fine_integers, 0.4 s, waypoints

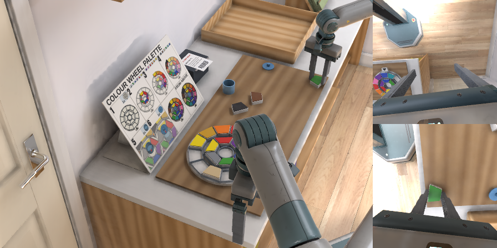R 398 -506 34, 0 0 -100, 96 -28 0, 41. L 404 446 334, 0 0 -100, 0 100 0, 128. Base. Camera 236 1160 1302, 29 -67 -68, -93 -38 -3
39761,-50628,3415,25115,18857,2,4061,40410,44559,33402,21,-31402,-8,12800,0,0,0

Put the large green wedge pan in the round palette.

39915,-50343,5366,25168,18812,-19,3146,40423,44553,33398,21,-31400,10,12800,-1,-1,1
